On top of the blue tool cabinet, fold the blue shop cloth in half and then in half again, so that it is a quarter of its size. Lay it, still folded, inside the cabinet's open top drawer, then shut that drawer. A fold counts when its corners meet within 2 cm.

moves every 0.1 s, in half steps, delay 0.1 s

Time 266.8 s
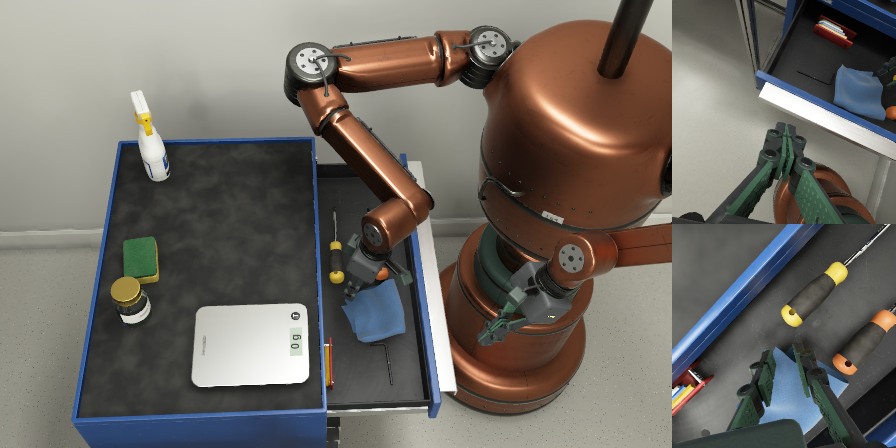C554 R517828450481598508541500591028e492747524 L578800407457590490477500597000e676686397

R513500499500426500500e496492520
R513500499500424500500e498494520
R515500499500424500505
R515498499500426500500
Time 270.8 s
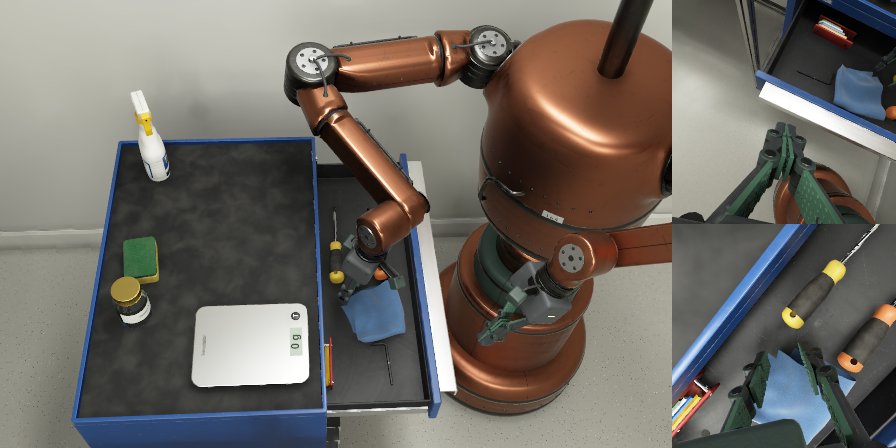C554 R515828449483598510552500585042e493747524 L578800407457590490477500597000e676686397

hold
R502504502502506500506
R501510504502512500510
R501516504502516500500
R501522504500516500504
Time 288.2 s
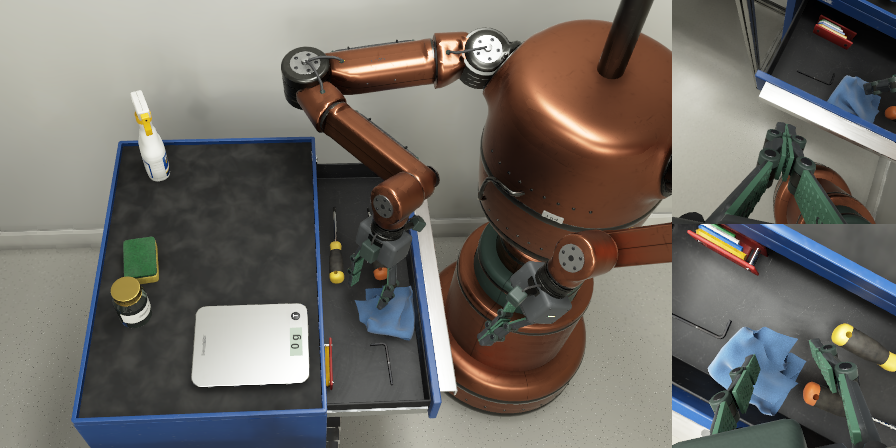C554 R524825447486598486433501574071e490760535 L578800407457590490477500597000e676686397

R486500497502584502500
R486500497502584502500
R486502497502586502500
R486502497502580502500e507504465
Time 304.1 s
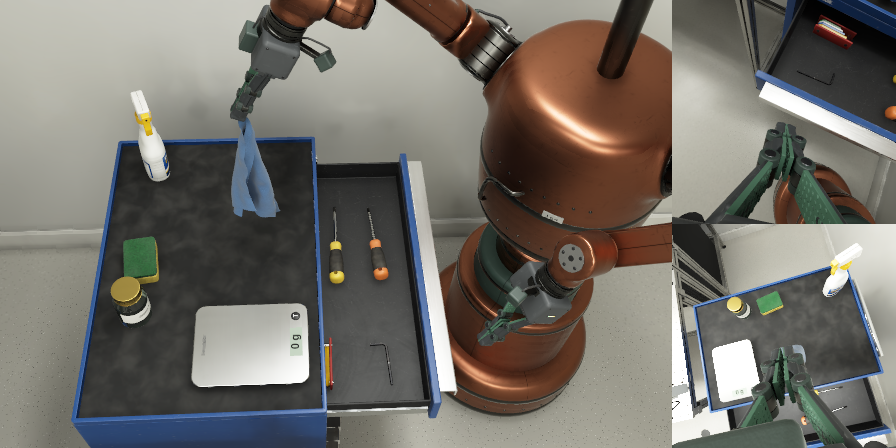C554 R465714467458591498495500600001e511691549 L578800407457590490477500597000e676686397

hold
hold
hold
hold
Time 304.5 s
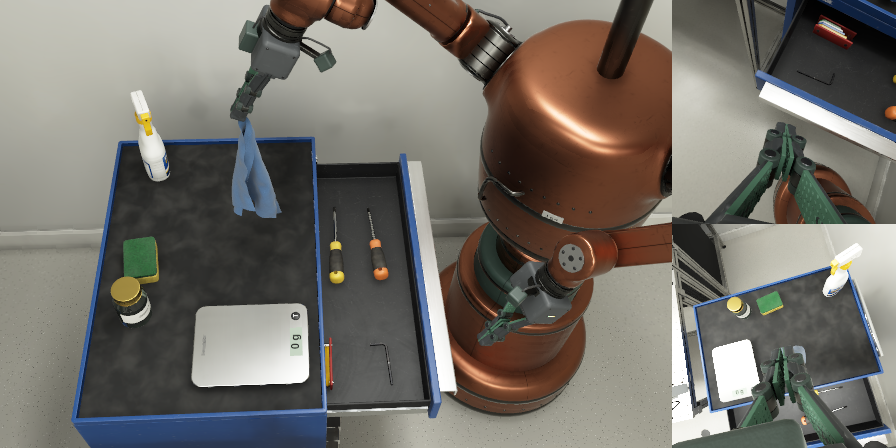C554 R465714468458591498495500600001e511691549 L578800407457590490477500597000e676686397

hold
R500500500500490500500e501498513 L484486507498504508510e498492508
R500500502500478500500 L468472516499508516500e503492507
R499498504500468500500 L452454527499516526500e515506495
R499498504500466500500 L440446532497520532510e528532473
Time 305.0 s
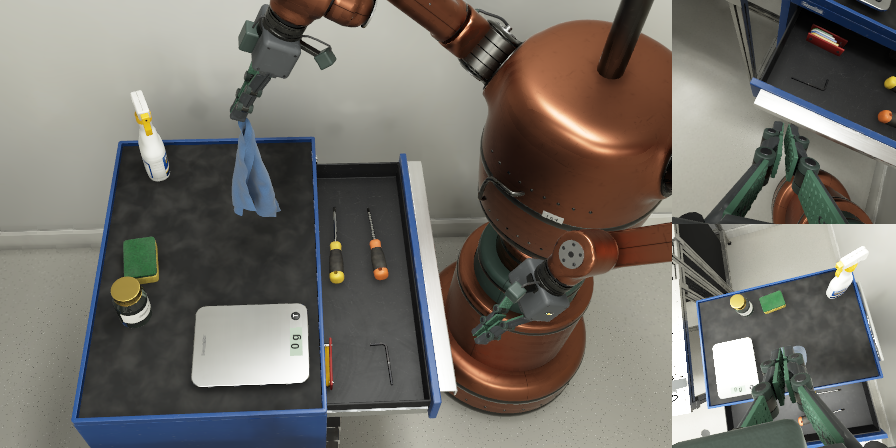C554 R465714468458591495487500599001e511691550 L575797408452587490479499598009e676685398

R498500502500466500500 L436440534496522538500e533552458
R498500500500466500500 L432438533498520540507e531566451
R500500502500466500500 L431438535498522540500
R499500504498466500500 L429440536498522540507
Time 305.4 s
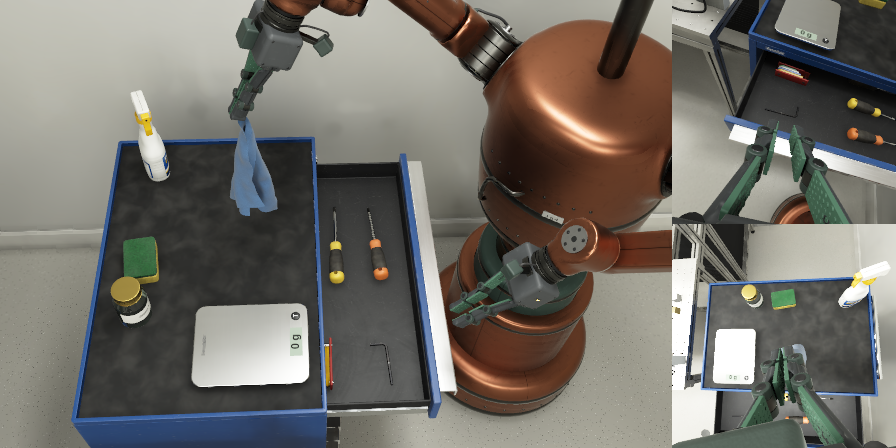C554 R464714468460591486467500595001e510693555 L564787414434575495492499600021e680691393

R500498502498466500500 L428446540498522540500
R498498502500466500500 L426454542500520539505
R500500502500466500500 L421462547502518537500
R500500502500466500500 L414468551505516534503
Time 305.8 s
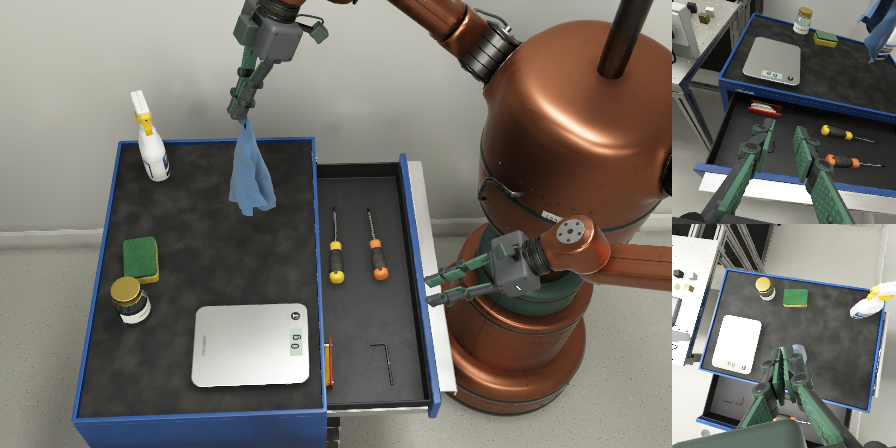C554 R464714468464591478449500586001e509695559 L551778421419559503504500600029e679704384

R499500504500466500500 L409476557505514534500e427594460
R498498502500466500500 L408484560508512532503
R498498502500466500500 L409490563508512532500
R500500502500466500500 L410490561508512532504
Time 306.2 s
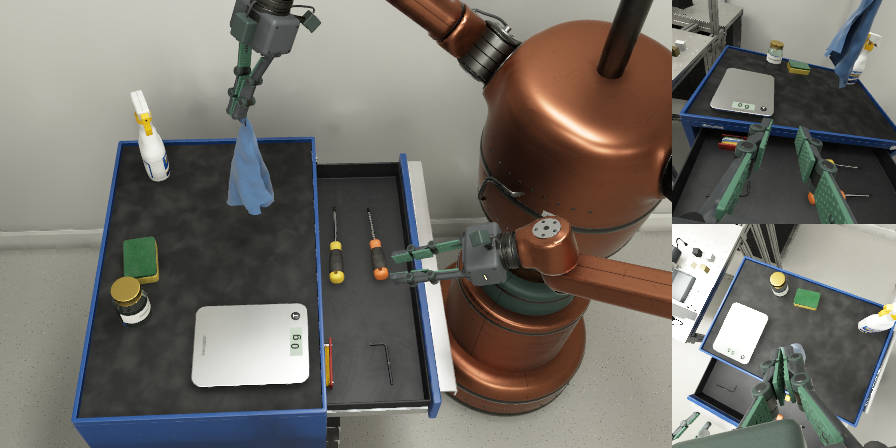C554 R464714469469591471432500574001e508697562 L535775430411544511512499599035e668718378

R500500502500466500500 L408490560506512532500
R499500504500466500500e500504512 L408490560506514532503e413626496
R499500504500468500500 L407492562508514532500e415628505
R499498504498468500500 L410492561508512532503e417634515
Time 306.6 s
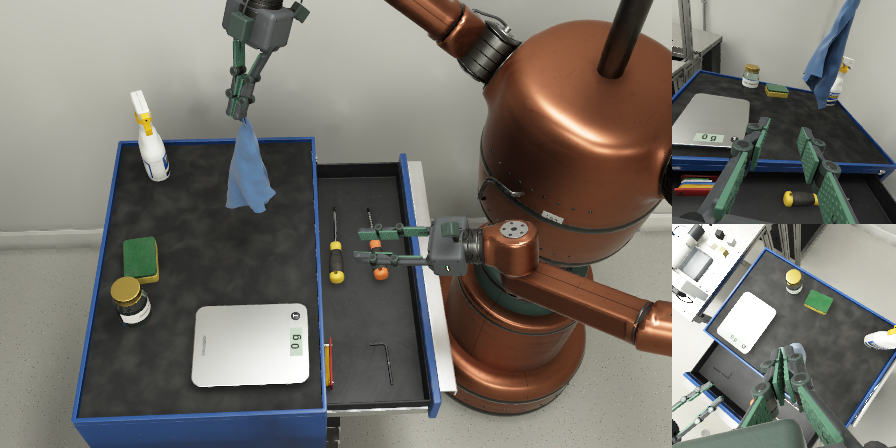C554 R464714469475591466419500558001e507699564 L519773440406527519520499598041e653737375

R502498502498466500500 L412494559508512530500
R500498502500466500500 L417492556506510528500
R500500502500466500500 L431494545505508524500
R502500502500468500500 L450496533503506517500
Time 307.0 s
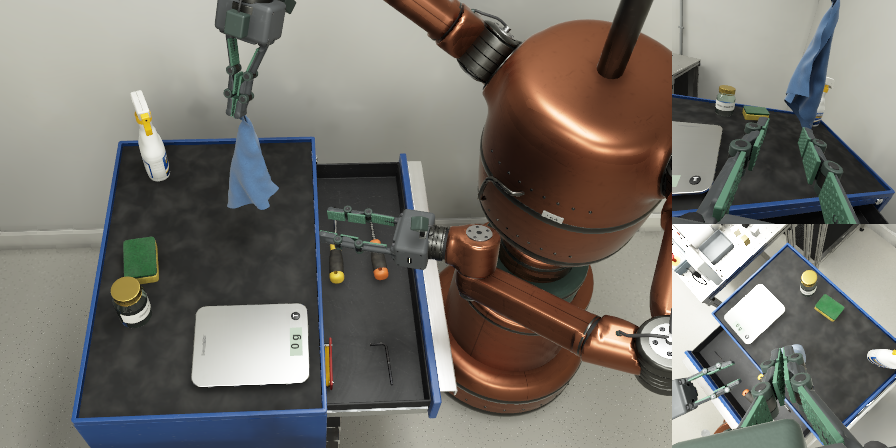C554 R463714469483591461409500541002e507700565 L504772450404510527527499596044e639758378

R502498500500478500500 L472498519502504511500
hold
R502498500
hold
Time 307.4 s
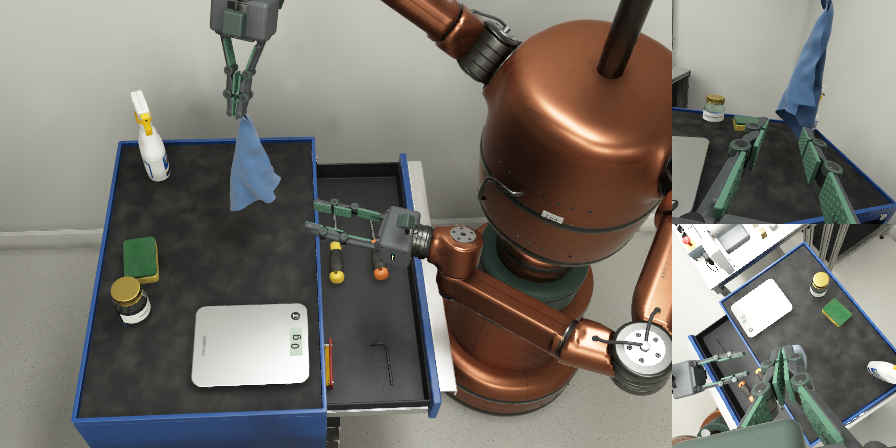C554 R463714469488591459405501530002e507701565 L499772453404504529529500596044e633770382

hold
hold
hold
hold
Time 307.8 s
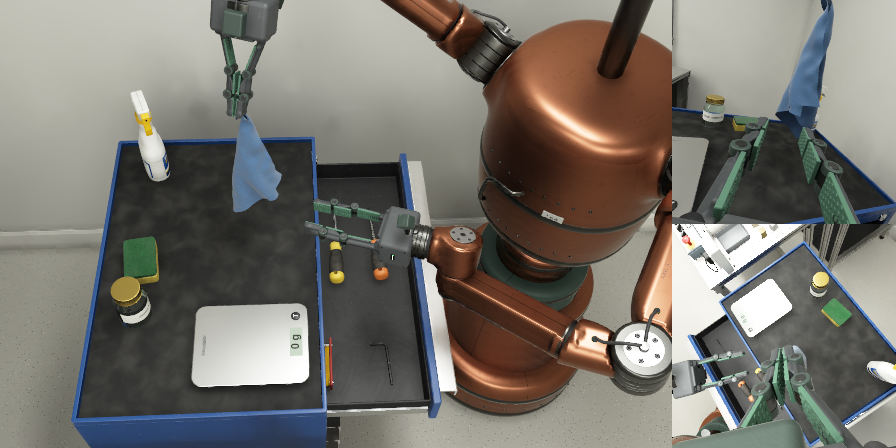C554 R463714470488591459405500530002e507701565 L499772453404504529529500596044e633770382

hold
hold
hold
hold
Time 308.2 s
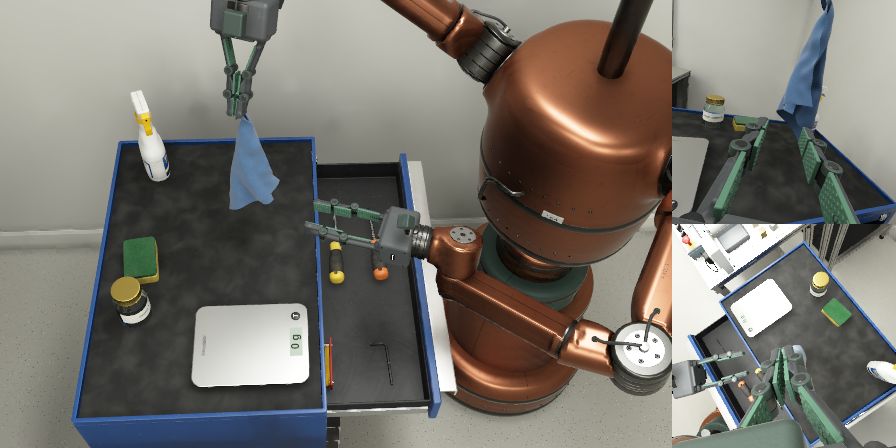C554 R463714470488591459405500530002e507701565 L499772453404504529529500596044e633770382

hold
hold
hold
hold
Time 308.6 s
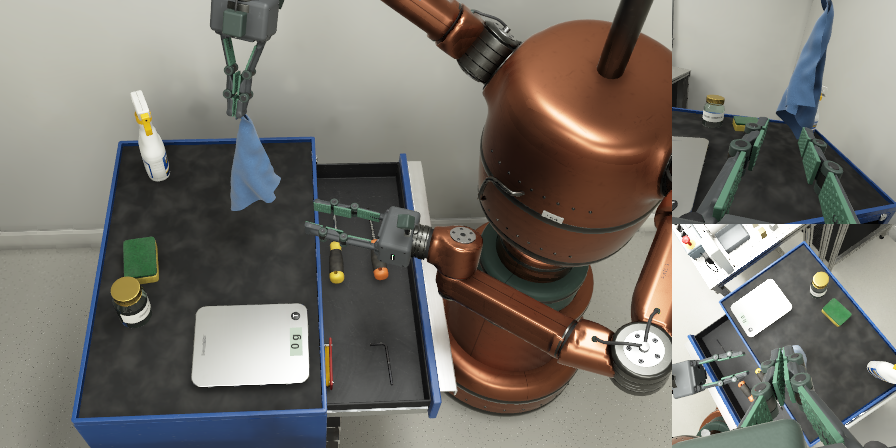C554 R463714470488591459405500530002e507701565 L499772453404504529529500596044e633770382

hold
hold
hold
hold
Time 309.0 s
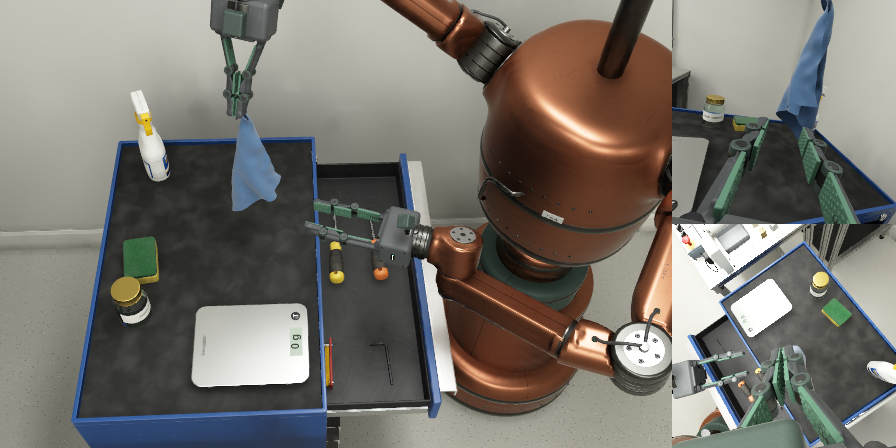C554 R463714470488591459405500530002e507701565 L499772453404504529529500596044e633770382

hold
hold
hold
hold
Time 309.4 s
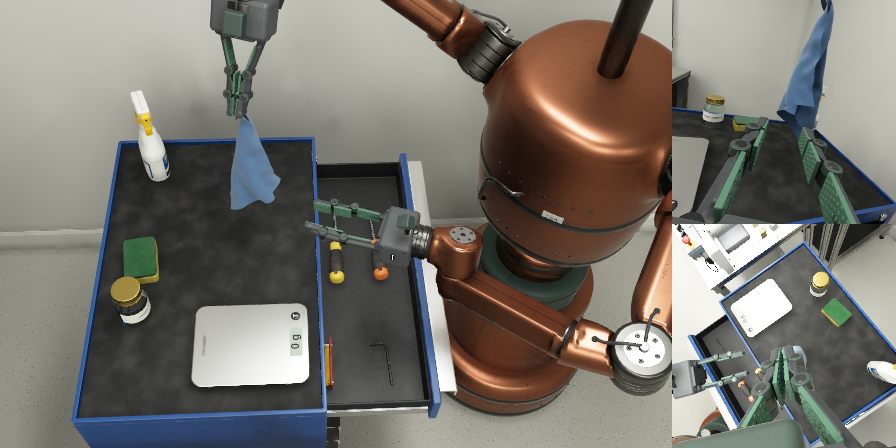C554 R463714469488591459405500530002e507701565 L499772453404504529529500596044e633770382

hold
hold
hold
hold
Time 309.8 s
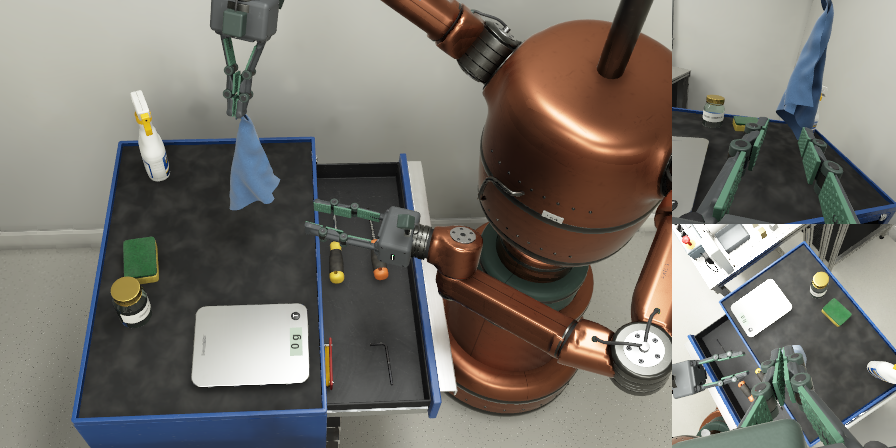C554 R463714469488591459405500530002e507701565 L499772453404504529529500596044e633770382

hold
hold
hold
hold
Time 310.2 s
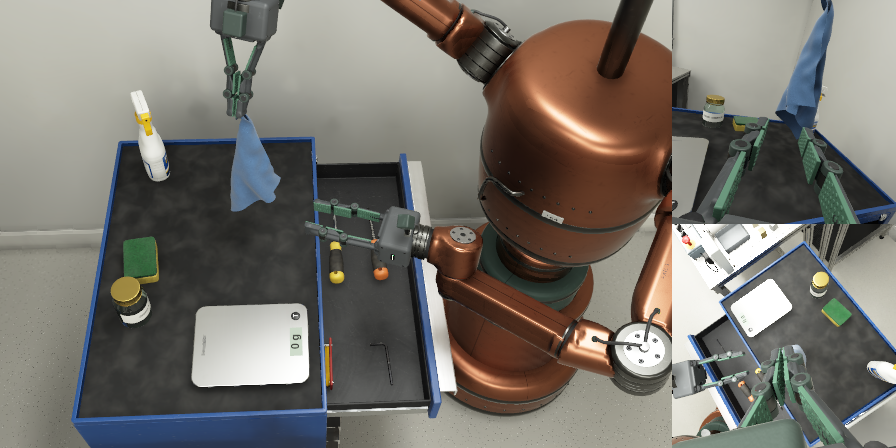C554 R463714469488591459405500530002e507701565 L499772453404504529529500596044e633770382

hold
L497492516500486500500
L492488531500470500500e444454523
L489484545500458500500e418446540
L488488549500454500500e404460558
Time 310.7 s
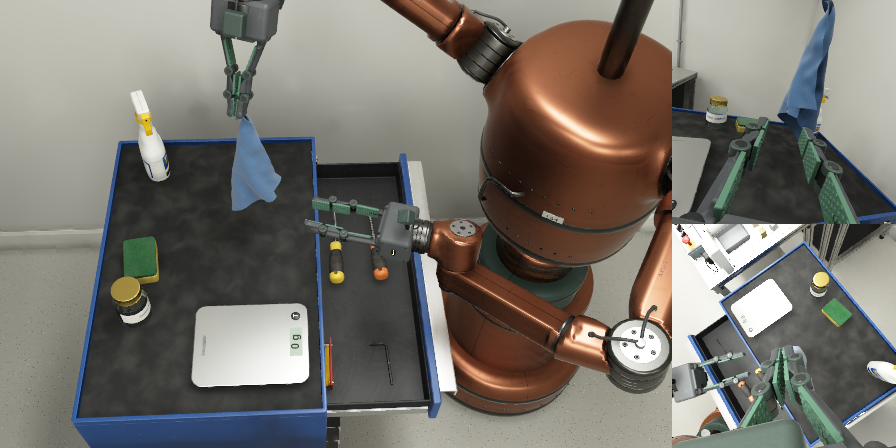C554 R464714469488591460405500530002e507701565 L498771455403504523523500597044e629767383

L490488547500452500500e397474572
L493488545500452500500e394486588
L493488545498452500500
L490486547498452500500
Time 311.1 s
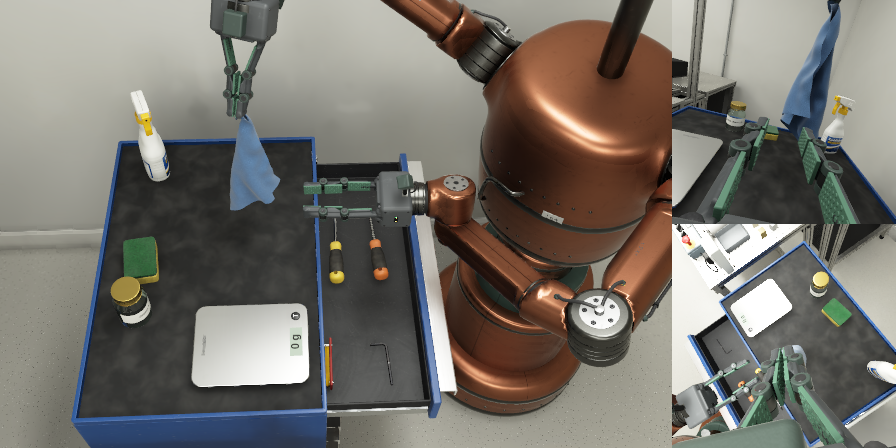C554 R463714469488591460405500530002e507701565 L496768463400503496496499600044e613762394

L490486549500450500500
L492486549500450500500e407506632
L494484550500450500500e416500640
L494484548500452500500
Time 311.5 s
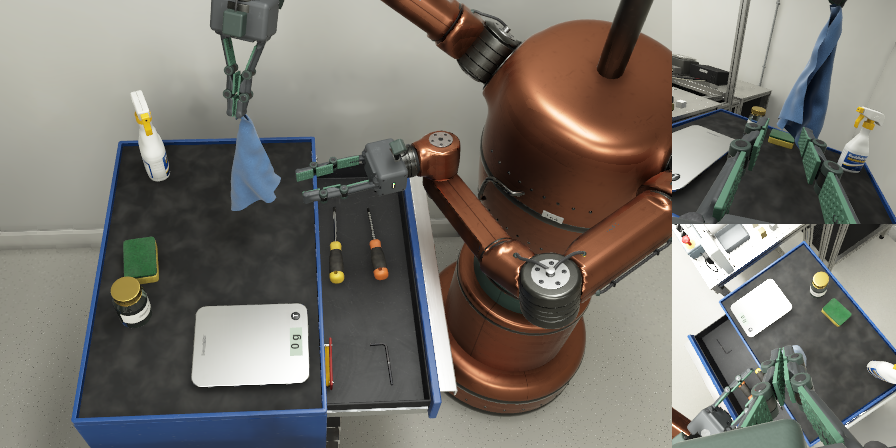C554 R463714469488591460405500530002e507701565 L494766470405503468468500595044e596763413

L491486541500454500500
L487490532500458500500
L481492514500470500500
L476496499
